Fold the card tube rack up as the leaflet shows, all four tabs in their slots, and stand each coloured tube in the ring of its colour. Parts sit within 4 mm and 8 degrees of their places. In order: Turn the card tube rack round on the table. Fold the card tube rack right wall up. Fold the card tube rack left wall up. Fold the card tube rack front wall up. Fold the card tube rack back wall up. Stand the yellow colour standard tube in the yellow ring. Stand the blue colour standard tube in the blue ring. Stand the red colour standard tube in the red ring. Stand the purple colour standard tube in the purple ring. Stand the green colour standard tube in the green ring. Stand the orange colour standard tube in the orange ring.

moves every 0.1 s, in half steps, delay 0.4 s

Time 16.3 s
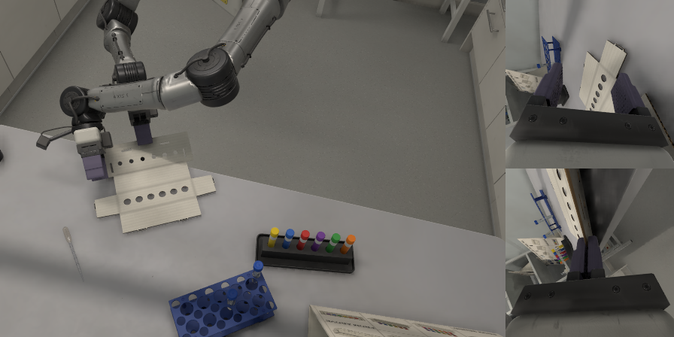C553 R447719431526554420484584551002e409708545 L425710396526553419484585551071e490659434

R494520509473500492500 L487492510512476520500
R494524510466500489500 L488498493518458535500
R496526509462500487500 L486500481523448544460e481508510
R497528507459500488500 L484502481524444548460e477508510
R498528506463500490500 L480500479523442550460e478510511
R500524506471500491500 L482504480526442549463e486506509
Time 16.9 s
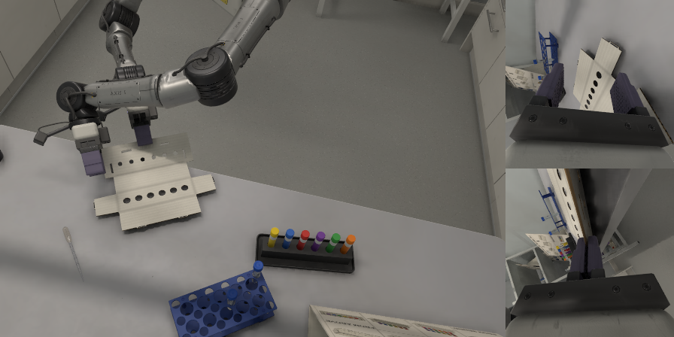C553 R446721432528543414487590540002e410713549 L424708398529558423474582552063e489659434

R500520504479500494500 L484506485526444549500e496506505
R501516503487500495500 L489508489524444548500
R499510502496500499500 L492512493524444548500
L494516493524444548500
L492516493524444548500
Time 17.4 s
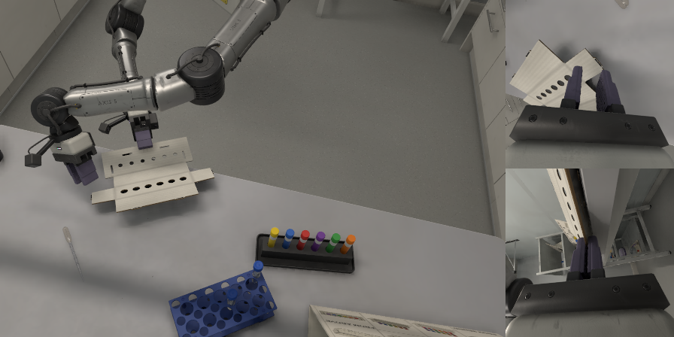C553 R445728434531507405498600507002e411720557 L419709393529585456420546538018e484662437

L490512494523448546500
L491508494518458535500
L494506498512472524500
L497502501506486513500
L499500502
